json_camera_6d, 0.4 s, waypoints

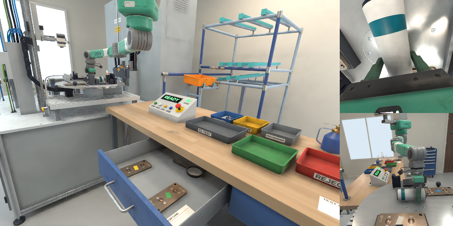R -701 -283 1462, -14 91 39, 64 39 -66, 74. Camera 528, 5 -96 -28
{"arm": {"position": [-0.701, -0.283, 1.462], "rotation": [0.752, -0.157, 0.641, 0.644, 0.385, -0.661], "gripper": 0.074}}

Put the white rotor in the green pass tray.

{"arm": {"position": [-0.701, -0.282, 1.462], "rotation": [0.750, -0.150, 0.644, 0.644, 0.386, -0.660], "gripper": 0.049}}
